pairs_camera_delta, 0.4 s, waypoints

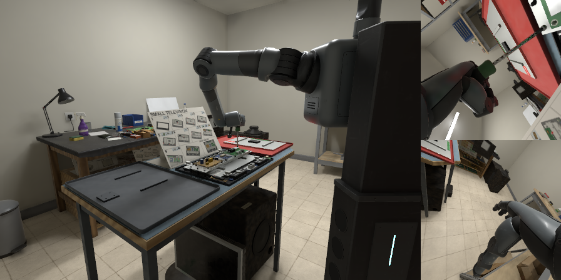R 985 -79 1150, 1 98 22, -20 -21 96, 96, tips 17 -26 116, 31 121 114, 6 122 115, -20 122 111. L 128 -105 1342, -42 -8 91, -91 1 -42, 0, tips 23 -35 94, 25 -43 67, 6 -38 67, -13 -34 58. Base. Camera 370, -1 -98 -22

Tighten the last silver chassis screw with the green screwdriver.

R: position x=+0 y=+0 z=+1 thumb thumb_x=+0 thumb_y=-3 thumb_z=-2 index index_x=+0 index_y=+0 index_z=+1 ring ring_x=+0 ring_y=+0 ring_z=+0 | L: position x=+19 y=+1 z=+7 rotation rx=+0.5 ry=+17.3 rz=+4.0 thumb thumb_x=+0 thumb_y=-1 thumb_z=+0 index index_x=+0 index_y=-2 index_z=-3 middle middle_x=+0 middle_y=-2 middle_z=-5 ring ring_x=+0 ring_y=+0 ring_z=-3 | base forward=+0 left=+0 turn_left=+0.0
